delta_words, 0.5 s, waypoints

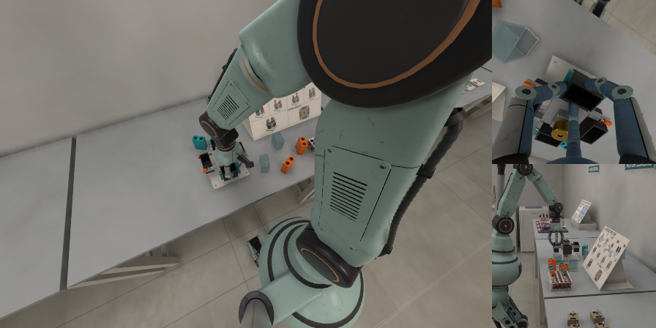R -52 550 302, 6 100 2, -92 6 -38, 36, tips 0 -22 145, 24 13 146, -24 13 146. Base. Camera 665, 0 87 50, 100 0 0

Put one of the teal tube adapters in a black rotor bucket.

R left 3 up 25 away 2 tipaway 0 open 9t500492502i503502500m498502499 B500500500
